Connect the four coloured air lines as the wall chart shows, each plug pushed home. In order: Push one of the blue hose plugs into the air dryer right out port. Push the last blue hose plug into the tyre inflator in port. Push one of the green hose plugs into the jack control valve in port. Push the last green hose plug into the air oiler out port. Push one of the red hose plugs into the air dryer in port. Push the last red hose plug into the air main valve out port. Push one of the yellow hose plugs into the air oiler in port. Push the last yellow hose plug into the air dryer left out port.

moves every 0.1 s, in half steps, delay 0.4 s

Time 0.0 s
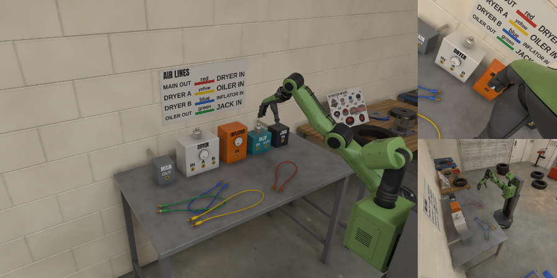C527 R568644571500600500444500583096t515488623i521606624m504606625r487607622e631645527

hold
Rm500498500
Ri498500500m500481499r500489501
Ri496500500m500456485r500458494
Ri495500500m502446462r502437467
Rm502461457r503452448
Ri498500500m502485471r502481459
Rm501496488r501497481
Rm500499494r500499493
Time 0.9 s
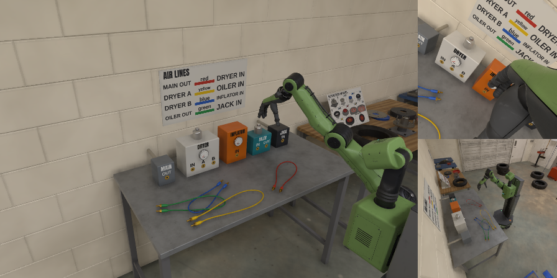C527 R568644571500600500444500583080t515488623i517606624m504559607r488560612e631645527

Rm500500496r500500495
R500498500
R500492500e500492500
R500484500e500484500
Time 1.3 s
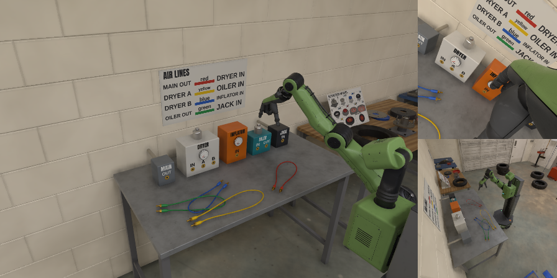C527 R568644571500600500444500583072t515488623i515605624m506543577r490539569e631645527

R500474500e500474500
R500468500e500468500
R500460500e500460500
R500454500e501456498
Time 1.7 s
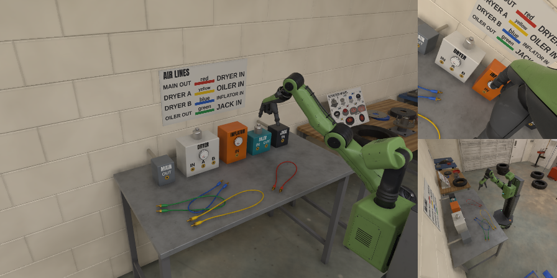C527 R568643571500600500444500583072t515488623i515606624m506544575r490540566e631643527

R498446500e501450498
R498444500e503450497
R498446500e501452498
R498450500e501454498
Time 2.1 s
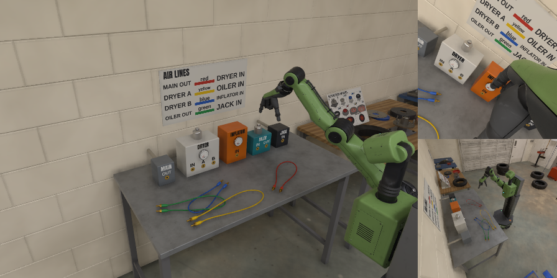C527 R568635571500600500444500583072t515488623i515606624m506544575r490540566e631635527

R498452500e500454500
R498450500e500454500
R498452500e500454500
R498452500e502454500
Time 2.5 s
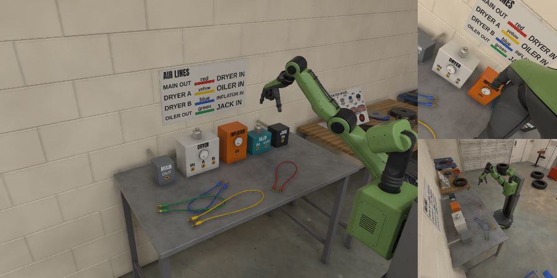C527 R568623571499600501444499583072t515488623i515606624m506544575r490540566e631624527

R498452500e502454500
R496452501e501454498
R498450500e502454500
R498450500e502454500
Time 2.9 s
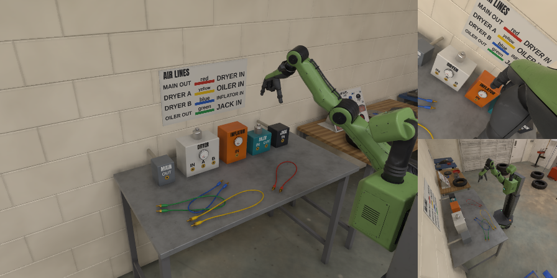C527 R568613571499600501444499583072t515488623i515606624m506544575r490540566e631614527

R499450502e502454500
R499452502e502454500
R498452500e500454500
R498452500e500454500
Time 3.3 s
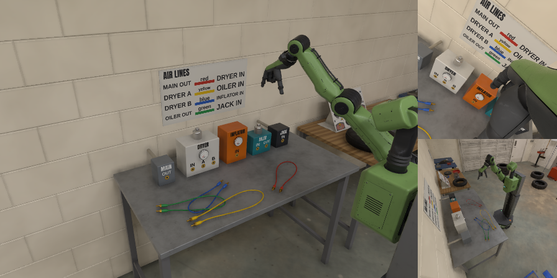C527 R568605571499600501444499583072t515488623i515606624m506544575r490540566e631604527

R498452500e500454500
R498450500e500454500
R498452500e500454500
R498452500e500454500
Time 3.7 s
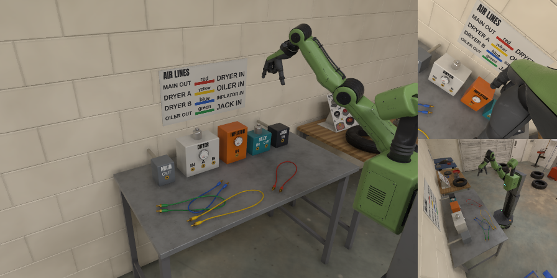C527 R568595571499600501444499583072t515488623i515606624m506544575r490540566e631594527

R498452500e501454498
R498450500e501452498
R498452500e500454500
R498450500e500454500
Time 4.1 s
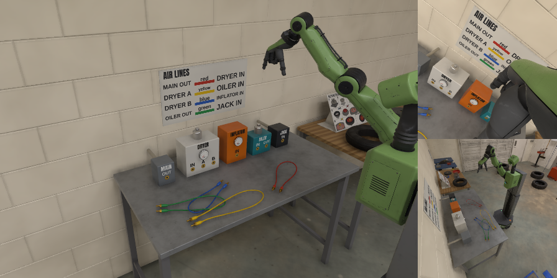C527 R568585571499600501444499583072t515488623i515606624m506544575r490540566e631585527

R498454500e500456500
R498458500e498456500
R498466500e497462503
R498476500e499472502
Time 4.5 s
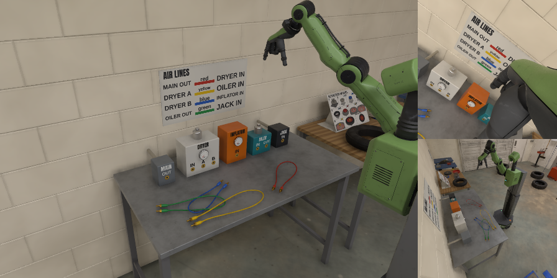C527 R568575571499600501444499583072t515488623i515606624m506544575r490540566e631575527

R500484500e500484500
hold
hold
hold
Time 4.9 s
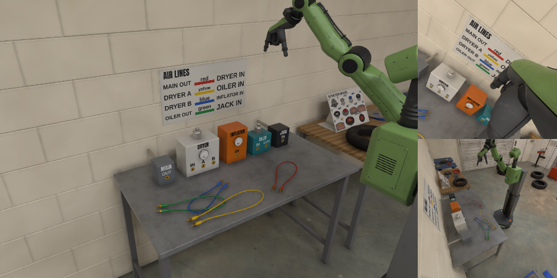C527 R568566571500600500444500583072t515488623i515606624m506544575r490540566e631567527

hold
B500500501
B500500507
B500500516
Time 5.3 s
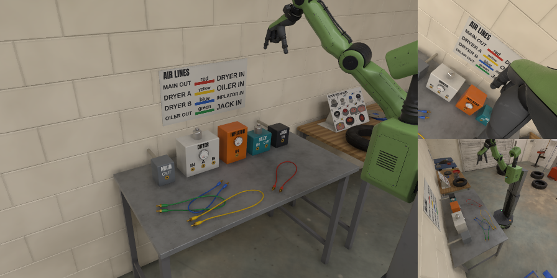C527 R568565571500600500444500583072t515488623i515606624m506544575r490540566e631566527

R498500500 B500500526
R496500499 B500500534
R495500497 B500500543
B500500551
B500500559
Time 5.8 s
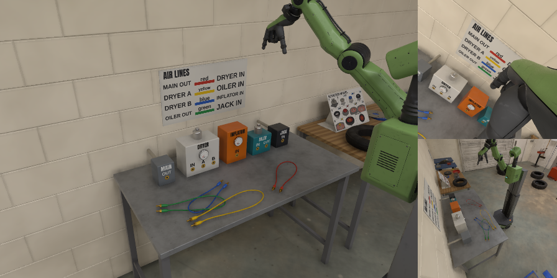C527 R562565566500600500440500580072t515488623i515606624m506544575r490540566e628566526

B500500565
B500500570
R499500496 B500500575
B500500578
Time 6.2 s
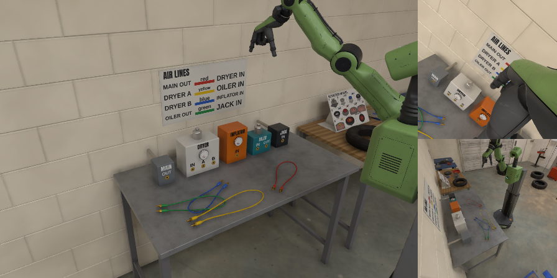C527 R546565549500600500428500569072t515488623i515606624m506544575r490540566e618566520

B500500582
B500500584
B500500584
B500500583
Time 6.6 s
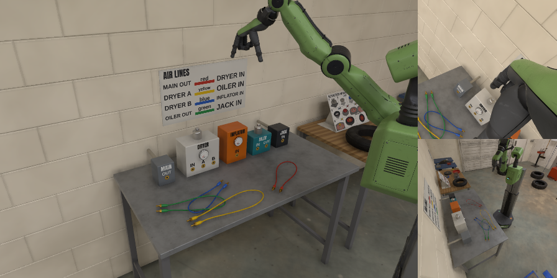C527 R528566520500600500414500552072t515488623i515606624m506544575r490540566e605566509

B500500582
B500500579
B500500575
B500500571
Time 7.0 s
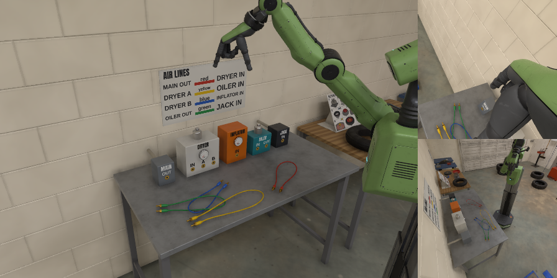C527 R517566489500600500405500532072t515488623i515606624m506544575r490540566e594566493

B500500565
R500498502 B500500559
B500500551
B500500543
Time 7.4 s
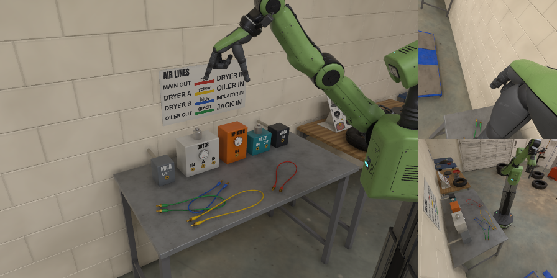C527 R513566452500600500400500508072t515488623i515606624m506544575r490540566e588566477

B500500534
B500500525
R499498504 B500500517
hold
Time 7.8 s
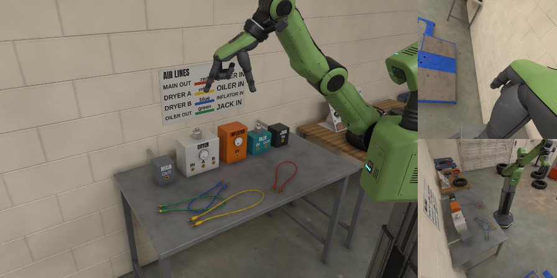C527 R516565431500600500400500493072t515488623i515606624m506544575r490540566e585566465

B504500501
B511500499
R496502501 B520500499
B529500500
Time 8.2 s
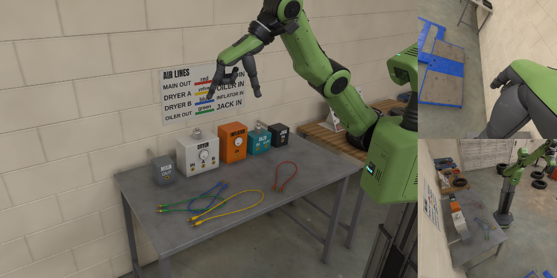C527 R517565425500600500401500489072t515488623i515606624m506544575r490540566e585566461

B537500500
B545500500
B551500499
B558500499
